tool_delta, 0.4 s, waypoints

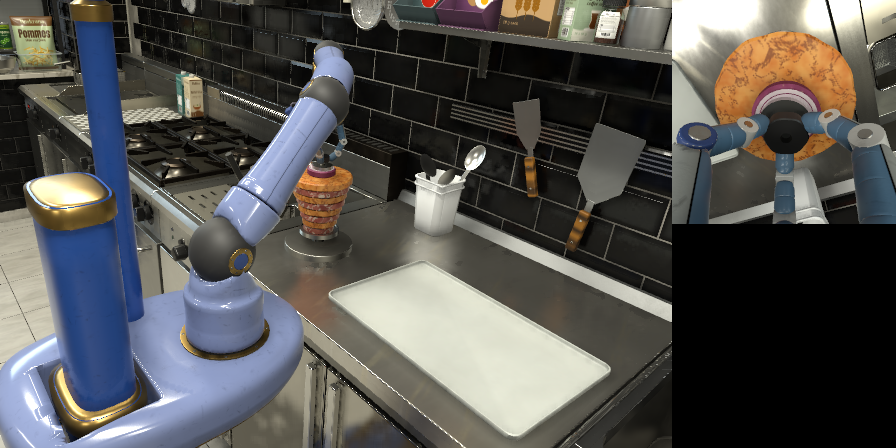R -11 411 1331, 0 100 0, 26 0 96, 31, tips 0 -23 145, 22 13 146, -18 11 145. Base. Camera 673, 2 41 91, 100 -6 0

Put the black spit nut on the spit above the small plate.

R501498501500499598485t501524488i464480473m533485478 B500500500
